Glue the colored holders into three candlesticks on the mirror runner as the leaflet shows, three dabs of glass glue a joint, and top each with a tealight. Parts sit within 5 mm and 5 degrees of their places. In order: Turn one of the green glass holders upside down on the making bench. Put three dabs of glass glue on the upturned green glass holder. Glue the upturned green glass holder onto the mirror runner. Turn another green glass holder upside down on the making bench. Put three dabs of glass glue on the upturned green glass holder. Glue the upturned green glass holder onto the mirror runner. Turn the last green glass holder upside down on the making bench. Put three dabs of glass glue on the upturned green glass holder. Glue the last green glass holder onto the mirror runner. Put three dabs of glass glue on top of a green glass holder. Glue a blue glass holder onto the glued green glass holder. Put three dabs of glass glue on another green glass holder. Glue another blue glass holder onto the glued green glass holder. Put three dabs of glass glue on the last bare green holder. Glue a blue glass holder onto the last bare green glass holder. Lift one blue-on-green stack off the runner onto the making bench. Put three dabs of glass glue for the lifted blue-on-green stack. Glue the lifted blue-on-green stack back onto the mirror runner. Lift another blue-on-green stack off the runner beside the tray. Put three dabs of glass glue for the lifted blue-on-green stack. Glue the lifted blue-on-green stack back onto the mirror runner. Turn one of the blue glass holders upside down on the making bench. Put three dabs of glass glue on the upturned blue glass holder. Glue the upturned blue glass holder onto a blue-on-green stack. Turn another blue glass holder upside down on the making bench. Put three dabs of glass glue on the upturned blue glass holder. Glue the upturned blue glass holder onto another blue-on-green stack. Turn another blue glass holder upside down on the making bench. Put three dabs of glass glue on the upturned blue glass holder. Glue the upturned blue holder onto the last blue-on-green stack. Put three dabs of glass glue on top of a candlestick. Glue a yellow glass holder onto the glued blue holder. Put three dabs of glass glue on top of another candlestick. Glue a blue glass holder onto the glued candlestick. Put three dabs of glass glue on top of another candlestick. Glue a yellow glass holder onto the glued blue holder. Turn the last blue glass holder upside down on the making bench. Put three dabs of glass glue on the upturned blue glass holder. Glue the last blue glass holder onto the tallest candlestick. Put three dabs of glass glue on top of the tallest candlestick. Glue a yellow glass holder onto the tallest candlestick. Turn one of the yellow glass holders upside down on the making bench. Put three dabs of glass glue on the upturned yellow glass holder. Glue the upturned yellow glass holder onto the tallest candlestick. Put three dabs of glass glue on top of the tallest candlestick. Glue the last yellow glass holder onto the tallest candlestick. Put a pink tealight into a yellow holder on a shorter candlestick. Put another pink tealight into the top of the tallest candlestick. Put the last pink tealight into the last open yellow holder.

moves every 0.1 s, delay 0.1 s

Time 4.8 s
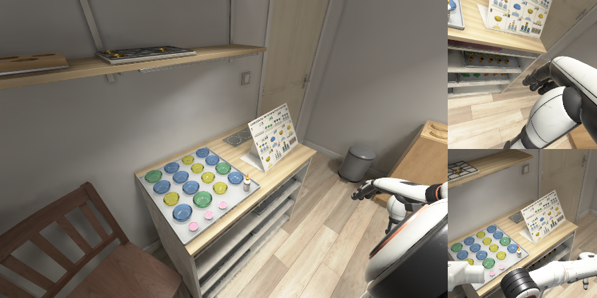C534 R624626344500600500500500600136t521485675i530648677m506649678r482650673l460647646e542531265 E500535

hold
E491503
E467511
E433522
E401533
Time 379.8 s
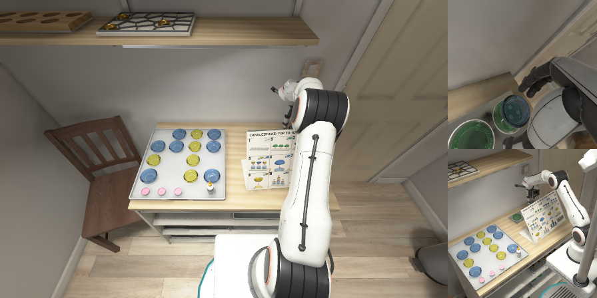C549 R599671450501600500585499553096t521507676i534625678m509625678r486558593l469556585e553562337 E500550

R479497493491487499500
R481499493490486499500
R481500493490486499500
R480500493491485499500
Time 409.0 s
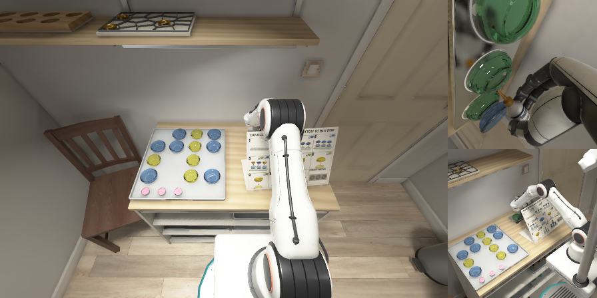C549 R593679454597526504486540591027t522540677i534588678m509589678r486560583l469558575e539576346 E500550

Rt501514497m500493498r500501497
hold
hold
hold
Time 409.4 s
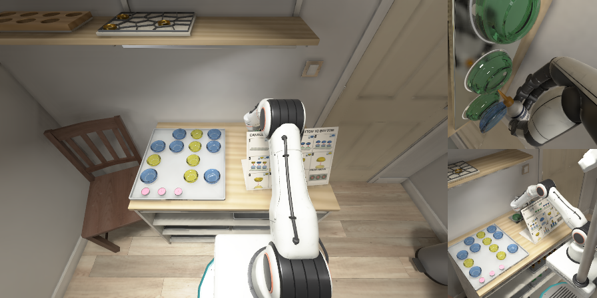C549 R593679454597526504486540591027t522540677i534588678m509589678r486561580l469559573e539576346 E500550

R500500497
R499501496
R499501497
R499501498
R499501498
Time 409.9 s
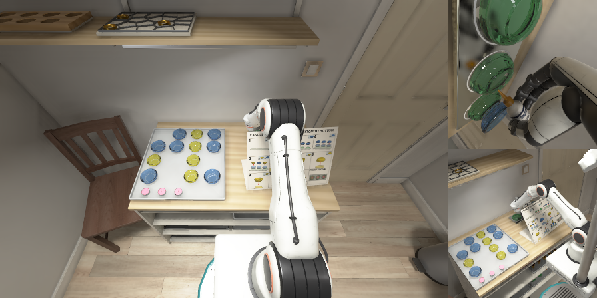C549 R593679453596526504486540591027t522540677i534588678m509589678r486561580l469559573e538575346 E500550

R499501498
R499500498
hold
hold
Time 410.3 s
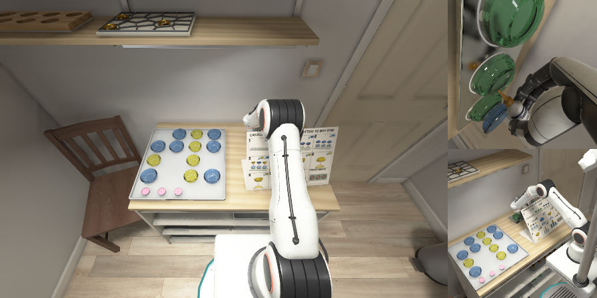C549 R593680453597526504486540591027t522540677i534588678m509589678r486561580l469559573e538576346 E500550

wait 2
R501496499t500511498i499495499m499494498l500501499
R501492499t500510498
R500485499t500509498i499496499m500495498
R499480499500500501500t500508498
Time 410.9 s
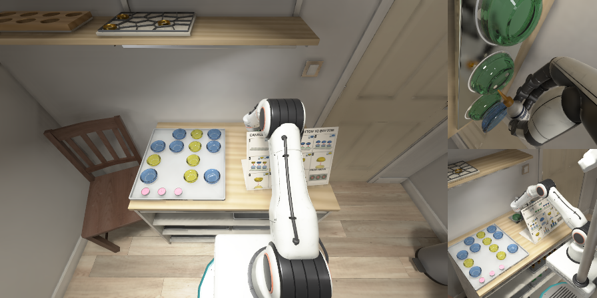C549 R593679453597526504486540591027t522540677i534588678m509589678r486561580l468560572e538575346 E500550

R493477500501500503500l501499501
R485478500502500505500t500507498m500496498r500500501
R471482501503499508500i500497499l501499502
R460485502503498511500r500500502
